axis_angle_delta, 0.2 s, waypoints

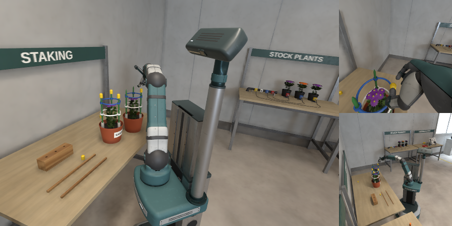R -62 -678 1105, 36 -45 -81, -77 -64 1, 17, tips 17 25 106, 17 69 107, 6 44 66. Base. Camera 334 635 1461, -41 -83 -38, -91 41 9

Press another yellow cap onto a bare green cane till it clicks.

position: 7.9 -1.9 1.9; rotation: 0.15 -0.04 0.99 6.9; gripper: 1.9; thumb: 0.0 -0.1 0.0; index: 0.0 0.1 0.0; middle: 0.0 -0.1 0.7
base: 0.0 0.0 0.0
